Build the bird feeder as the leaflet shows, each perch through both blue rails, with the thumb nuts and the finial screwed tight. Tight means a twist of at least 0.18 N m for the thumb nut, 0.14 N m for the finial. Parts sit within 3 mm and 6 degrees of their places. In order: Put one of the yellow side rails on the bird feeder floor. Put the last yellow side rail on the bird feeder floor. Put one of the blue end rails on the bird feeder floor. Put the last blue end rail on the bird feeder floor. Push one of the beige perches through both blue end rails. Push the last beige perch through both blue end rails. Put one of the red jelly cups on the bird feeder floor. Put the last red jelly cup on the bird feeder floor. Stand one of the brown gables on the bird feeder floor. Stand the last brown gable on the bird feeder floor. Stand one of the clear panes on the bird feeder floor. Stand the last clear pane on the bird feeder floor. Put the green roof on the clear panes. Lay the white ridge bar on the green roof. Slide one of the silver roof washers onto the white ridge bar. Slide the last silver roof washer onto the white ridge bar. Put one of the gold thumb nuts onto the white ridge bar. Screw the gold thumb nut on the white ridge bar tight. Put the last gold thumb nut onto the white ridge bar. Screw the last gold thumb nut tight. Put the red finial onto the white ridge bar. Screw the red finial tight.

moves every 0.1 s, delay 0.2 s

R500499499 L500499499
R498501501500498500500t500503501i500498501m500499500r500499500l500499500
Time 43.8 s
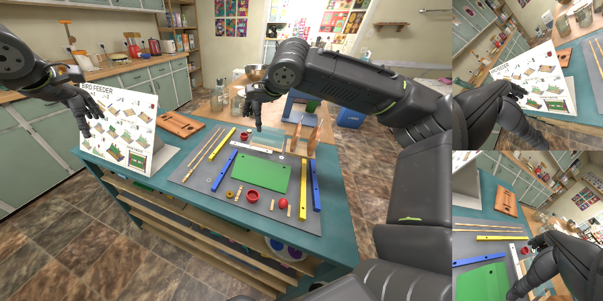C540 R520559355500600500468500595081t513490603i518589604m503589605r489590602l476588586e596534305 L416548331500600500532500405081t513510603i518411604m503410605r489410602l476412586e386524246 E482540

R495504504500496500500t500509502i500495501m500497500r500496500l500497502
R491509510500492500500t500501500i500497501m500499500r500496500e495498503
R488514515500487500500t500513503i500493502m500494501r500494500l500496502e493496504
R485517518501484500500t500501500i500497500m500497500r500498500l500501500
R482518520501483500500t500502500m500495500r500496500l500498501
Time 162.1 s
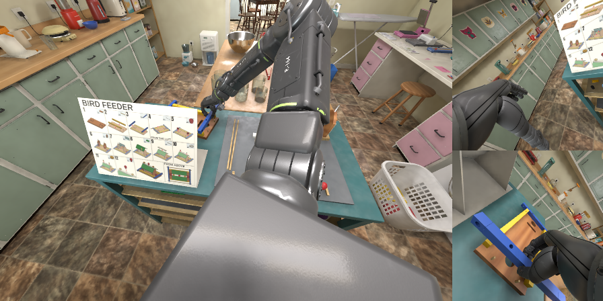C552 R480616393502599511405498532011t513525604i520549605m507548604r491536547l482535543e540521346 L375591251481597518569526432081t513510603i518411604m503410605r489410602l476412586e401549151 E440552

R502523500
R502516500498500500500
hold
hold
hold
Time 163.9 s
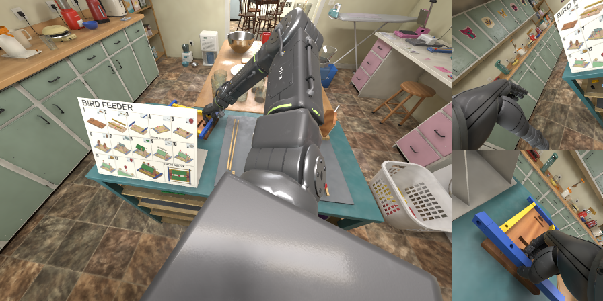C552 R480627393503600507405500532011t513525604i519549605m506548604r491536547l482535543e539529349 L375591251481597518569526432081t513510603i518411604m503410605r489410602l476412586e401550151 E440552

R501500499
hold
hold
hold
hold
R501499499501500500500
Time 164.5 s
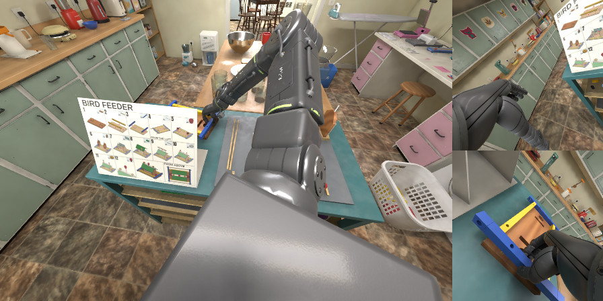C552 R480628393503600507405500532011t513525604i519549605m506548604r491536547l482535543e539530349 L375591251481597518569526432081t513510603i518411604m503410605r489410602l476412586e401550151 E440552

R502499499502499500500
hold
hold
R500499499501500500500
hold
hold
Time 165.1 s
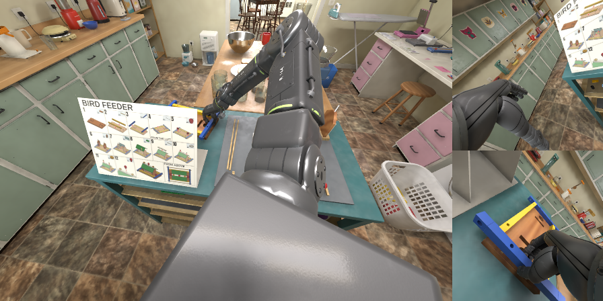C552 R480628393503600509405500531011t513525604i519549605m506548604r491536547l482535543e539530349 L375591251481597518569526432081t513510603i518411604m503410605r489410602l476412586e401550151 E440552

hold
R501498498499499500500
R502499498498498500500
hold
R501499499
R500500499500499500500
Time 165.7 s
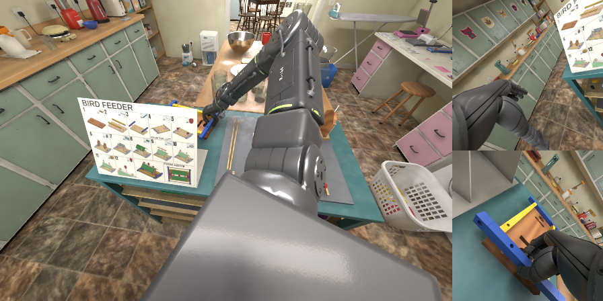C552 R480628393503600509405500531011t513525604i519549605m506548604r491536547l482535543e539530349 L375591251481597518569526432081t513510603i518411604m503410605r489410602l476412586e401550151 E440552

R500501499
R500501498
R500501498
hold
R500501499
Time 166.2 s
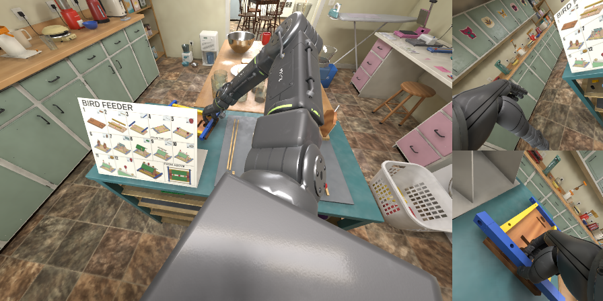C552 R480628393503600508404500529011t513525604i519549605m506548604r491536547l482535543e539531350 L375591251481597518569526432081t513510603i518411604m503410605r489410602l476412586e401549151 E440552

hold
hold
hold
hold
hold
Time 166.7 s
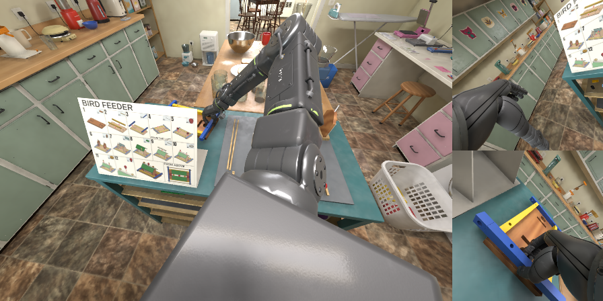C552 R480629393503600508404500529011t513525604i519549605m505548604r491536547l482535543e539531350 L375591251481597518569526432081t513510603i518411604m503410605r489410602l476412586e401549151 E440552

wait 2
R500500499
hold
R501501499
R501502499
R501502498
R501502498
R501502498
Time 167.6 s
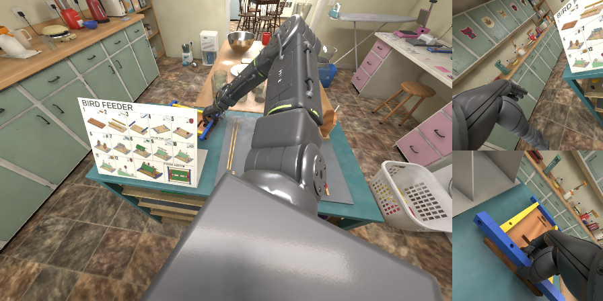C552 R480630393503600508404500529011t513525604i519549605m505548604r491536547l482535543e539532350 L375591251481597518569526432081t513510603i518411604m503410605r489410602l476412586e401550151 E440552

R501502498
R501502498
R501501499
hold
R500500499
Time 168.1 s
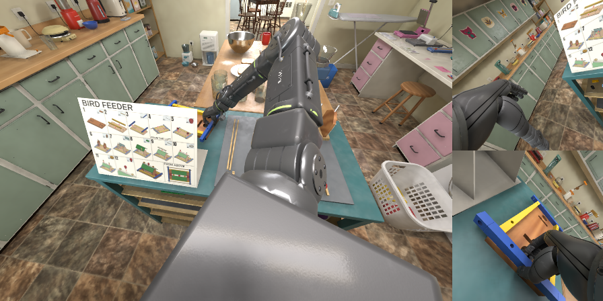C552 R480631393503600508404500529011t513525604i519549605m505548604r491536547l482535543e539533350 L375591251481597518569526432081t513510603i518411604m503410605r489410602l476412586e401550151 E440552

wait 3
Rt500509498i500498500m499495498
Rt500501500i500500501m500499500
Rt500499500i500501500m500501500
Rt500499500i500502500m500502500
R501500499t500499500i500503500m500502500
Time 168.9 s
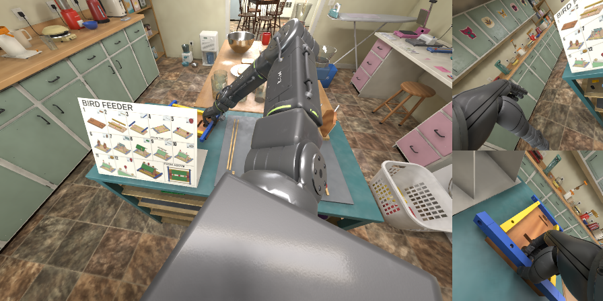C552 R480631393503600508404500529013t513524605i519549606m505548605r491536547l482535543e539534350 L375591252481597518569526432081t513510603i518411604m503410605r489410602l476412586e401550152 E440552

Rt500498500i500504500m500503500
Rt500493499i500512500m500510500r500498502l500500502
Rt500494500i500513500r500499502l500499503
Rt500497500i500509500r500498505l501498505
Ri500502500r500500504l500499504
Rt500501500r500500503
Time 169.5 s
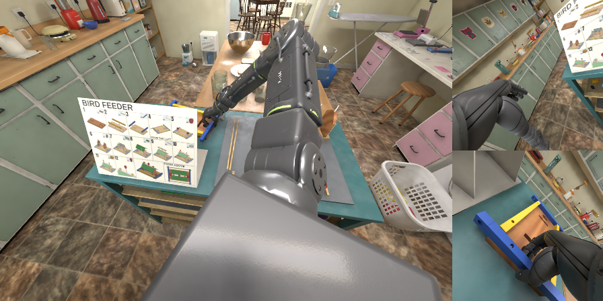C552 R480632393503600508404500529028t513518604i519559605m505557605r491535549l482535544e539534350 L375591252481597518569526432081t513510603i518411604m503410605r489410602l476412586e401550151 E440552

Rm500501500r500500502l500500501
Ri501499500l500500501
Rr500500502
Rl500500501
Rr500499502l501499501
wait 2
R501496498
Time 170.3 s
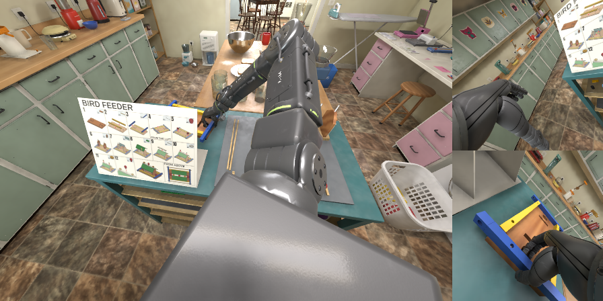C552 R480632393503600508404500529031t513518604i520561605m505561605r491534556l482533550e539534350 L375591251481597518569526432081t513510603i518411604m503410605r489410602l476412586e401550151 E440552

R501492498
R501487498
R501483499
R500480499
R500480499
R500480499
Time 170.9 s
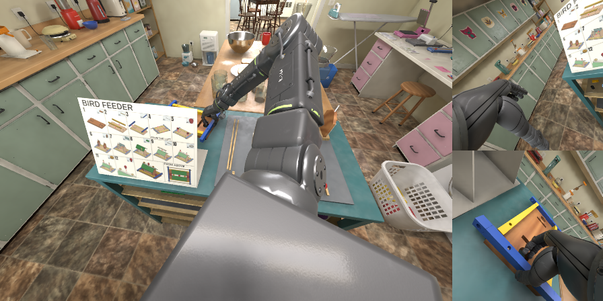C552 R480628393503600508404500529030t513518604i520561605m505561605r491533556l482532550e539531349 L375591251481597518569526432081t513510603i518411604m503410605r489410602l476412586e401550151 E440552

R501481498
R510483493500499500500
R519486486499497500500
R527489480499496500500
R531490478499496500500e529492485
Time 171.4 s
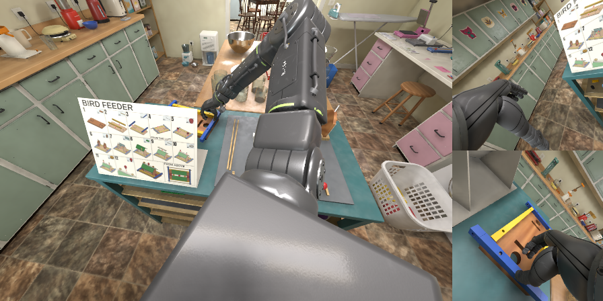C552 R481620392503600508404500529030t513518604i520561605m505561605r491533556l482532550e540524347 L375591251482597518569526432081t513510603i518411604m503410605r489410602l476412586e401550151 E440552

R532492478499495500500
R532492479498495500500
R531491480498495500500
R530490482498496500500
R526491484499497500500
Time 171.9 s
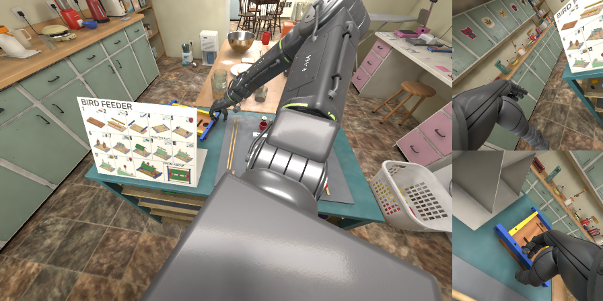C552 R493615384501600507403500523030t513518604i520561605m505561605r491533556l482532550e553519341 L375590252481597518569526432081t513510603i518411604m503410605r489410602l476412586e401549151 E440552

R520493486499497500500
R512496491
R505498495
hold
R501499499
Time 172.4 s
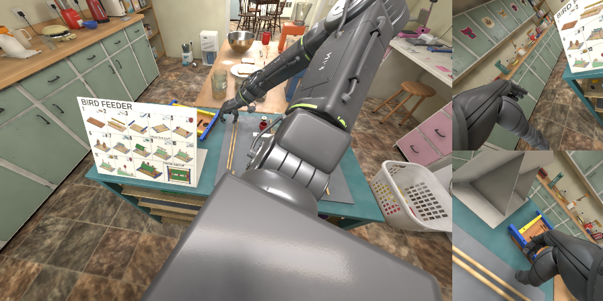C552 R503612378501600506402500518030t513518604i520561605m505561605r491533556l482532550e561516334 L375590252481597518569526432081t513510603i518411604m503410605r489410602l476412586e401549152 E440552

hold
hold
R501503498t500501500
R501507498t500506499i499498500m500498500r500500499
R502515499499499500500t500502500m500499500
R503520500498498500500t500503500m500499500
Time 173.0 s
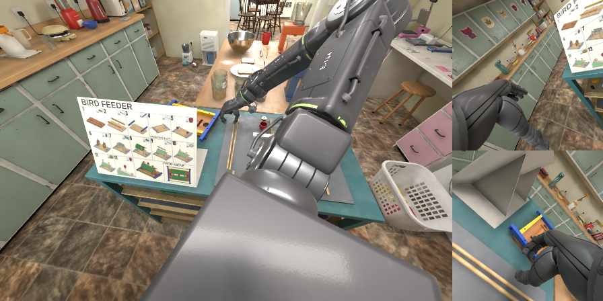C552 R503612377501600505402500518030t513518604i520561605m505561605r491533556l482532550e561516334 L375590252481597518569526432081t513510603i518411604m503410605r489410602l476412586e401549152 E440552

R503524500498498500500t501509498i500496499m500496499r500501498l500501499
R503525500498498500500t500501500i501500500m500500501r500500501l500501500
R503524499498499501500t500506499i500497500m500497500r500500499
R503523499498499501500t499495501i500501501m500500501r500500501l500500501
R503518498
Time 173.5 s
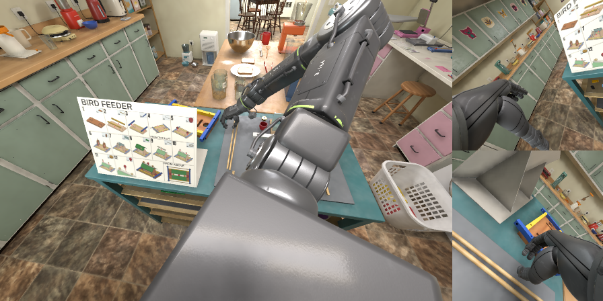C552 R504621378501600503401500515019t513526603i520557605m505557604r491534554l482533549e561523338 L375590252481597518569526432081t513510603i518411604m503410605r489410602l476412586e401549151 E440552

R503513499499499500500i500501500
R502507499
hold
hold
hold
